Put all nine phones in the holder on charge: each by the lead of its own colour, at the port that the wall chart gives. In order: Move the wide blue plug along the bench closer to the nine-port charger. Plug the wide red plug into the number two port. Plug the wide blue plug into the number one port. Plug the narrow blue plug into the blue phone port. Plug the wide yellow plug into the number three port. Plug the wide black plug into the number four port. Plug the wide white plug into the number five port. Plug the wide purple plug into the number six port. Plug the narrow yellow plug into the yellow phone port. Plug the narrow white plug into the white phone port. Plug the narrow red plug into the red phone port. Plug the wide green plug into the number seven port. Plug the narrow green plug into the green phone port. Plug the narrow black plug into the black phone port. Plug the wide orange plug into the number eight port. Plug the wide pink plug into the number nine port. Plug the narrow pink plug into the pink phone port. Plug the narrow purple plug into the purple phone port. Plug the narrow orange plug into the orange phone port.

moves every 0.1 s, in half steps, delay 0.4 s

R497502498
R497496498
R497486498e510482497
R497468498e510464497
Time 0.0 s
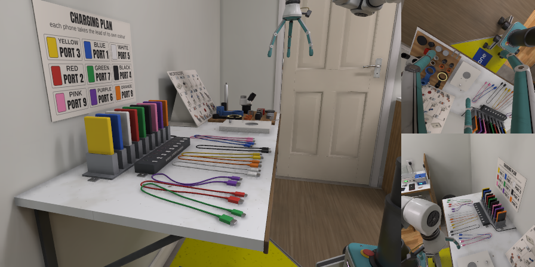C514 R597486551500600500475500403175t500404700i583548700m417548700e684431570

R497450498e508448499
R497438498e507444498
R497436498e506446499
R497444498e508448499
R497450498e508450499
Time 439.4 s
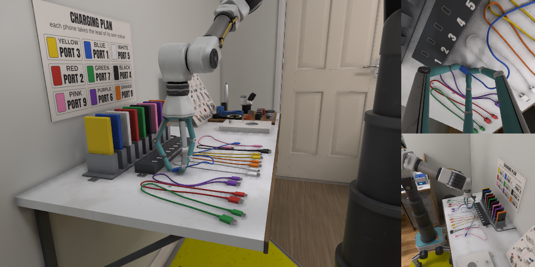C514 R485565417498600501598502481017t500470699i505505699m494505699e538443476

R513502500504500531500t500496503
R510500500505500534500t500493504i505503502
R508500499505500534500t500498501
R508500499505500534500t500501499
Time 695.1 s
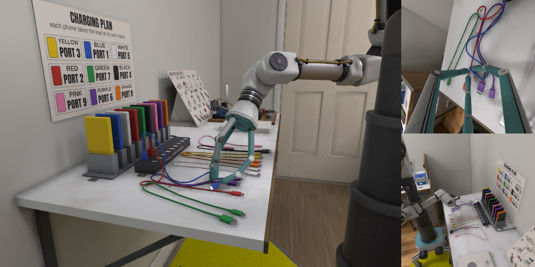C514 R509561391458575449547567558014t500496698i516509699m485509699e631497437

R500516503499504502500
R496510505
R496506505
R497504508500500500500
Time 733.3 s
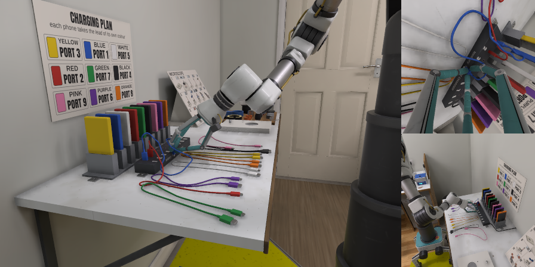C514 R479559442432571520432429521012t500494698i514506701m484506701e592475483

hold
hold
R487502508497500488500
R483498510492500477500
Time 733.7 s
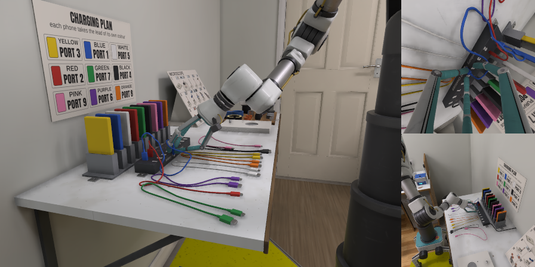C514 R479559442432571520432429521022t500495699i523508703m479507702e592475483

R477496510490500467500
R476498512489500464500t500502498i488498498m508499499e433466513
R474498511489500462500t500505497i485500497m512500499
R474500511489500462500t500508496i483501496m513503499
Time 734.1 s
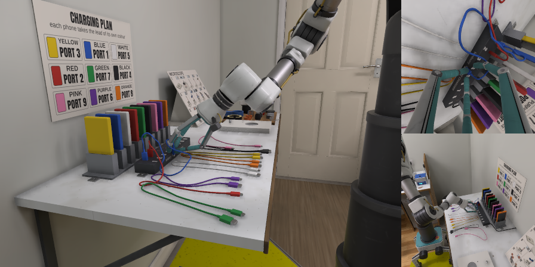C514 R479559442436575519428434522022t500494700i523508703m478507702e590474484

R474500511489500462500t500513496i487498497m511500499
R474502511489500464500t500512496i500498500m505495499
R478502509492500474500i507498502m498490500
Rt500511497i516498504m494492501
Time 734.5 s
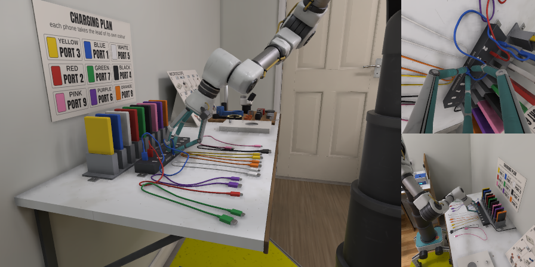C514 R477559443457589513414455526011t500490699i507508699m490510701e580468486

Ri517498504m490494502
Ri517498503m486497502
Ri517499503m484498502
Ri514500503m484499502
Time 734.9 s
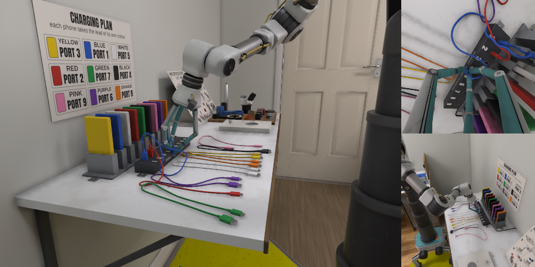C514 R476559443470595509409469527010t500486700i508506700m491508700e572464486

Ri509502502m488501502
hold
hold
hold
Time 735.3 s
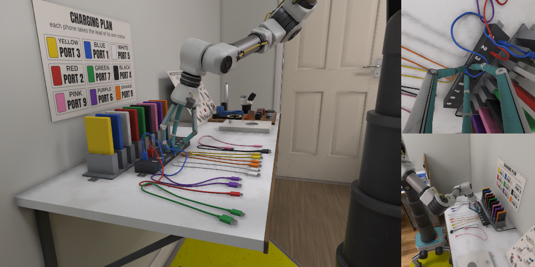C514 R476558443470595509409469527022t500486700i518504701m480504701e571464486

hold
hold
hold
hold
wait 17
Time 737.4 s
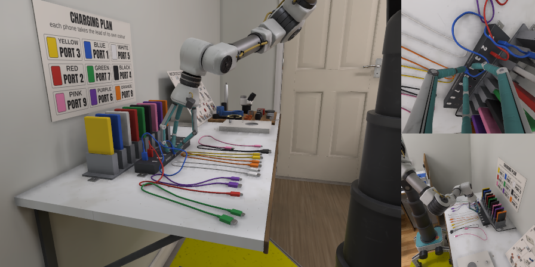C514 R476558443471595509409469527025t500487700i520505702m478505701e571464486

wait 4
R492510507t500502499i489500498m512501498
R492508507i488499498m513501498
hold
Rt500503499i494498499m506498499
Rt500504499i495498500m505497500
Rt500504499i495498500
R498504503t500504499i496498500m504497500
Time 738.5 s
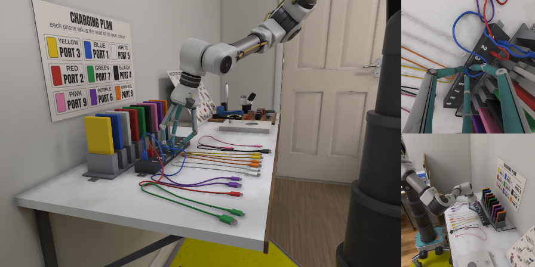C514 R476559443470595509409469527016t500483701i511505700m488506700e571464486

Ri495497500m505497500
Ri495497500m505497500
R500506503t500504499i495497500m505497500
R503506502i494496499m507496499
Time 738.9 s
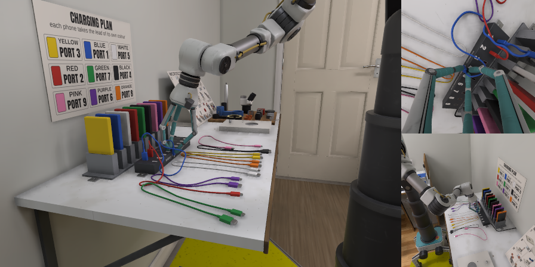C514 R475558443470595509409469527010t500481701i506504700m493504700e571464486

Rt500508497i493496497m507496497
R507506500t500513496i488494494m512494494
R509506502
R509504502
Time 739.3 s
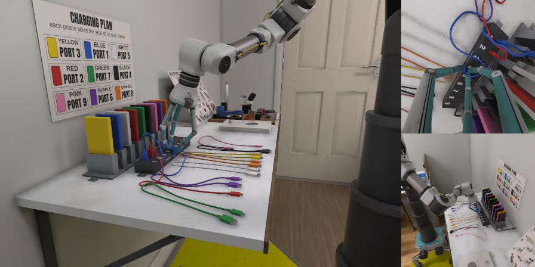C514 R475558443470595509409469527008t500480701i505502701m495503701e571464486

R507502500
R510502500
R511500498
R514498498t500508497i487493495m512493495
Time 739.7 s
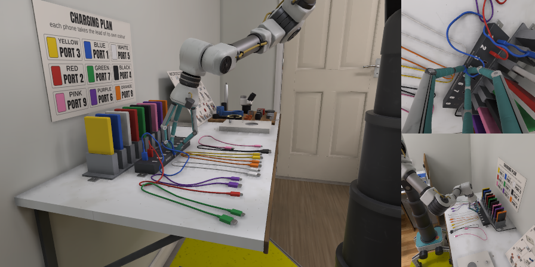C514 R476558443470595509409469527004t500484700i504502700m496502700e572464486

R515498496t500509497i486492494m514493494
R514498498t500511496i485492493m515492493
R514498498t500512496i483491492m516491492
Rt500512496i482490492m518490492
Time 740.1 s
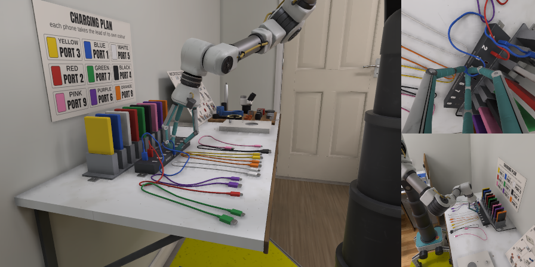C514 R477558443470595509409469527003t500485699i504502700m496502700e573464486

Rt500513496i481490491m519490491
Rt500514495i479489490m520489490
Rt500516494i478488489m522488489
Ri477487488m523488488
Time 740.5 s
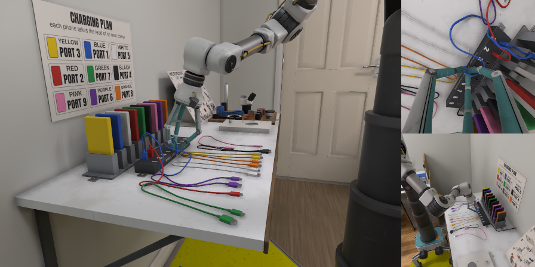C514 R479557442470595509409469527002t500486699i504501700m496502700e574464487

R504496498t500517494i476487488m524487488
R511472486500492500500t500518494i474486487m525486487
R517444470499484502500t500519493i473485486m527485486
R520424457499474502500t500520493i472484485m528485485e493468522
R516418452497470500500t500521492i471484484m529484484
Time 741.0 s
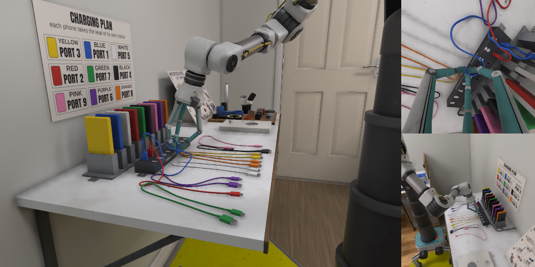C514 R479557442470595509409469527001t500486698i504501700m496502699e574464487

R504420448498464499500t500522491i469483483m530483483
R489426442498458499500t500523491i468482482m531483482
R475432439498454499500t500524490i467482481m533482481
R467436438498452499500t500525490i466481480m534481480
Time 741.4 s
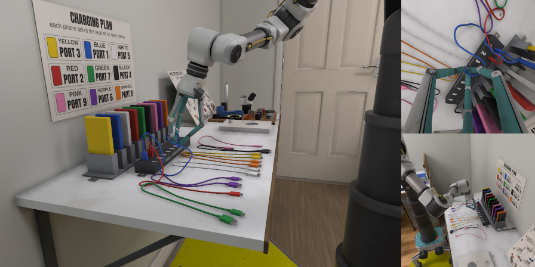C514 R482546436468595505407468516001t500487698i503501700m496501699e574460490

R464438438498452499500t500526490i465480479m535480479
R464440438498452499500t500527489i464479478m536480478
R463440440496452499500t500528488i463479477m537479477
R463440440496452499500i461478476m538478476e436460482
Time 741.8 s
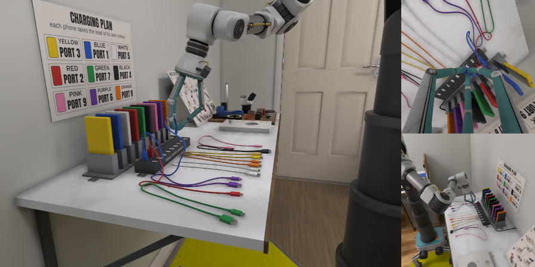C514 R478534425469595496405469492001t500487698i503501700m496502699e568455491

R460440440496452499500t500529487i460478474m539478475
R459444444497452500500t500530487i459477474m541477474
R456448455497450500500t500531486i458476472m542476472
R453454470497450500500t500532485i457475471m543476471
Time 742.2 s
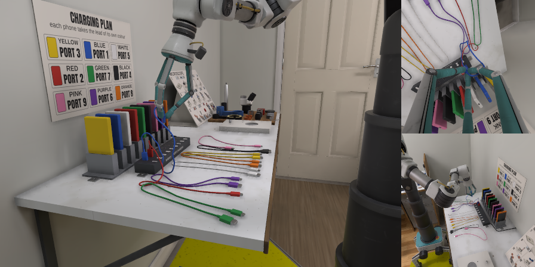C514 R472523413472595486411469465000t500488698i503501700m497501699e558450489

R447462488497452500500t500533485i456475470m544475470
R441472506498452499500t500534485i455474469m545474469
R434484528498452499500t500534484i454474468m546474468
R430492547497452500500t500535483i453473466m547473466
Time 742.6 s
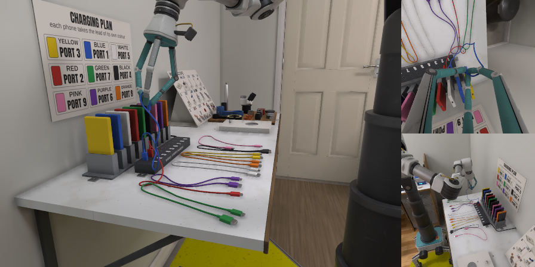C514 R465515405477595478423468444000t500488697i503502699m497502699e548443485

R427500561497454500500t500536482i452472465m548473465
R427506568499456502500
R427508571499458502500t500536483m548472465
R429510569499458502500
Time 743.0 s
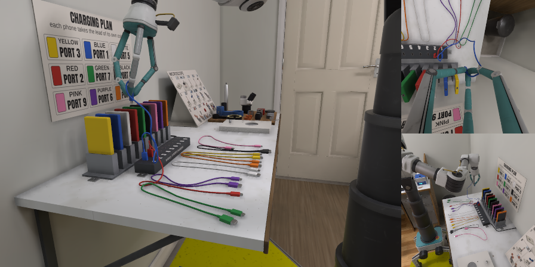C514 R453510407486595471445468423000t500488697i503502699m497502699e540437481

R440514560499464502500
R455524546500470500500
R474532528
R489536514502492501500
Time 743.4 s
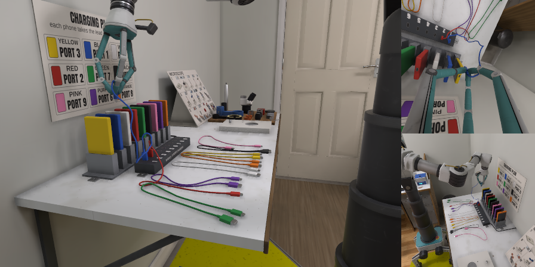C514 R440511418494594467466467412000t500489697i503502699m497502699e533435474

R501528506
hold
hold
R504502501
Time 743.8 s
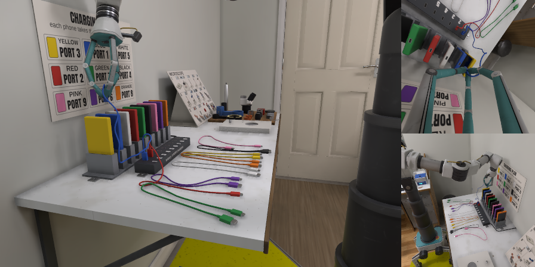C514 R434515424499594466478466409000t500489697i503502699m497502699e527435466

hold
hold
hold
hold
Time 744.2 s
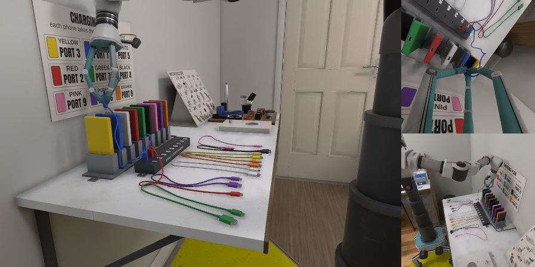C514 R434518424499594466478467408000t500489697i503502699m497502699e527435465

R507500500
hold
hold
hold
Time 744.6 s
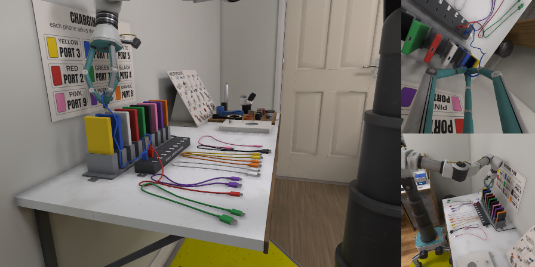C514 R434518424499594466478467408000t500489697i503502699m497502699e527436465

hold
R508504503496502509500e509502514
R511508506494506518500
R514512508491508526500
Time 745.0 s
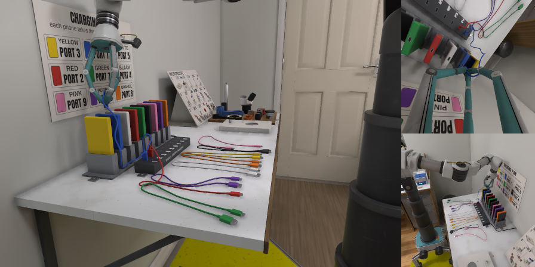C514 R434518424499594466478467408000t500489697i503502699m497502699e527436466

R514512508491510526500
R509508504491506518500
hold
hold
hold
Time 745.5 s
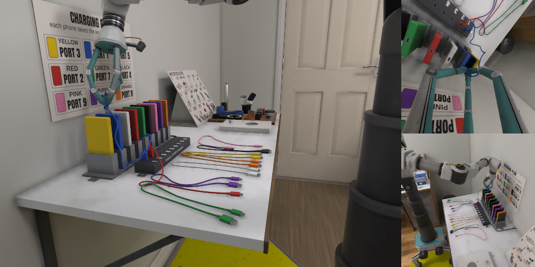C514 R435519425486592463479461410000t500489697i503502699m497502699e535438475

hold
R504504501
R504506501
R504510501
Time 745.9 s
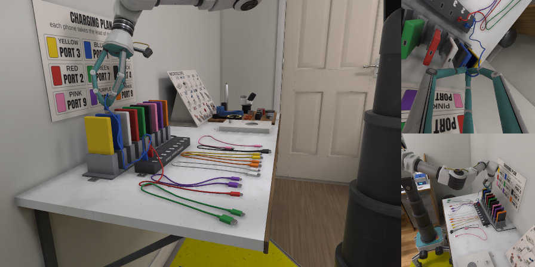C514 R435520425482590461479458412000t500489697i503502699m497502699e538440477

R504510501
hold
hold
R503502502
